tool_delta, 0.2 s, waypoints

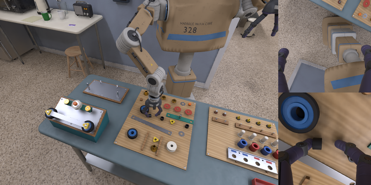R 81 749 548, 0 100 0, 99 0 11, 36, tips 0 -27 146, 0 26 146. L 575 312 702, 0 100 0, -99 0 -11, 126, tips 0 75 146, 0 -74 147. Base. Camera 1653, 0 71 70, 100 0 0

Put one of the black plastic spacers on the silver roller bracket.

R500501499500500500501t500499500i500500500 L500500500
